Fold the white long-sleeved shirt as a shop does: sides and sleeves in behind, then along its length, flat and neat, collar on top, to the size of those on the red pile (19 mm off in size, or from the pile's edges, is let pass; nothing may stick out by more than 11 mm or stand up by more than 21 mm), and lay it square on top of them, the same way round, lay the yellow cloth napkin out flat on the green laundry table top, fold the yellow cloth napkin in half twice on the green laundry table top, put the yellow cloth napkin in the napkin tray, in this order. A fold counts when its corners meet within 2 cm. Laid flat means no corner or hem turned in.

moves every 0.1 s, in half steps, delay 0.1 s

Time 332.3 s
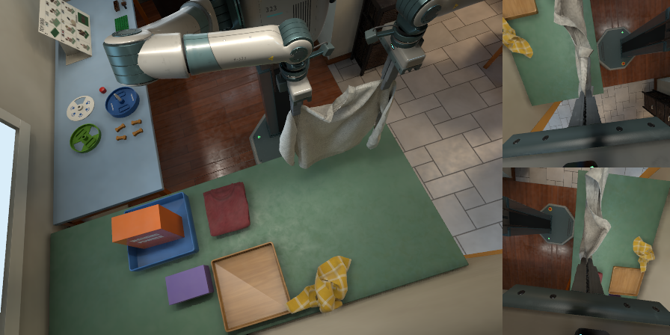C566 R502682367500600501524500403003e418603360 L568683383500600500475500597003e642626422

L503494516 B463521513
B461522514
L504496510498500500500 B468518511
B481510506
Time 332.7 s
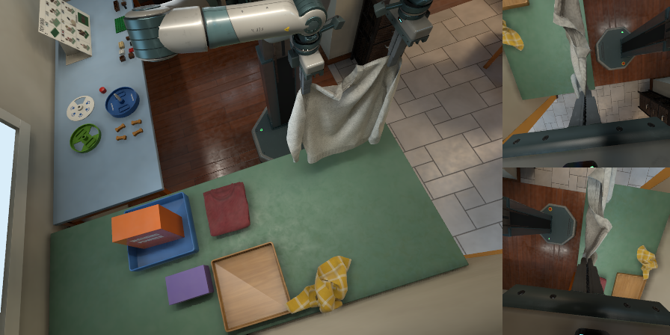C566 R512681388500600499528499404003e427602374 L577682406500600499472501596003e649626443

hold
L487504473
hold
hold
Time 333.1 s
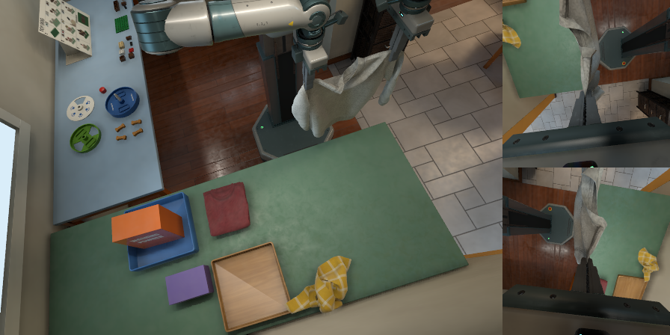C566 R512683388500600501528501404003e428604378 L577683406501600500471500596003e649626449

hold
hold
hold
hold
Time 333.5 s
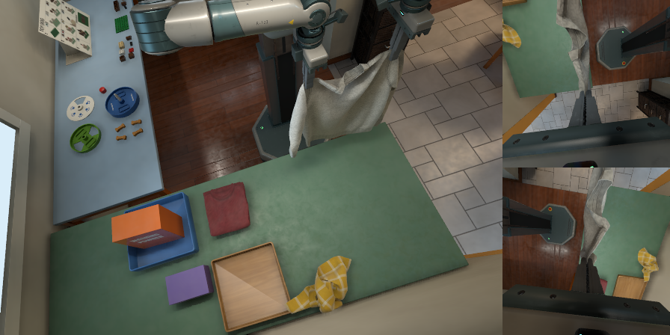C566 R513681390500600500529500404003e429603378 L578682409501600499471501596003e650626450

hold
hold
hold
hold
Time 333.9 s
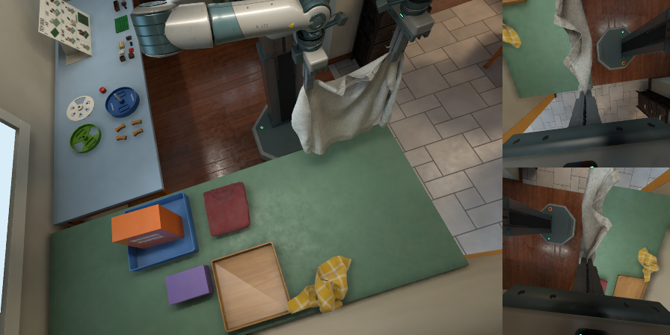C566 R513682388500600500528500404003e429603378 L577683407501600500471501596003e650626449

hold
L500498504
L498500500
hold
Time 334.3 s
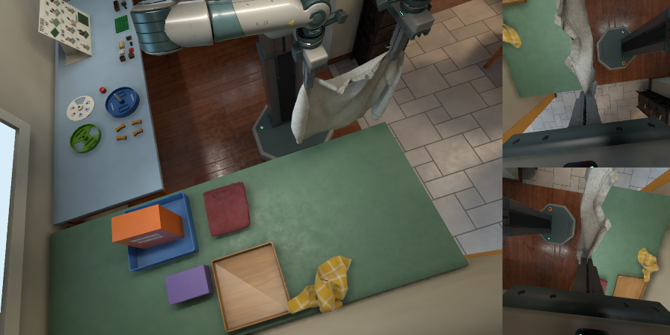C566 R513682389500600500529500404003e429603378 L578682408501600499471501596003e650626450

hold
hold
R492500508 L494498510
R484502511 L487500516
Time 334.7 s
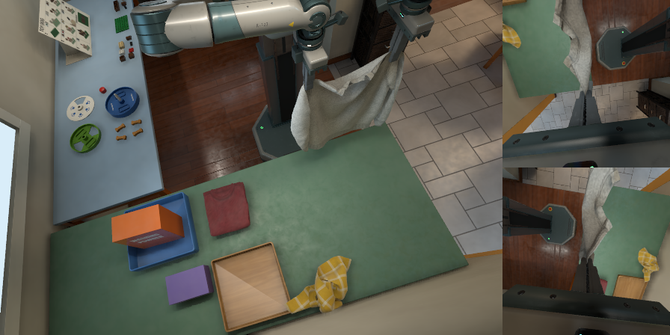C566 R513682389500600500529500404003e429603378 L577683407501600499471501596003e650626449

R471506521 L475504523
R461508531 L463508529
R451510536 L455508536
R442512540 L452508542
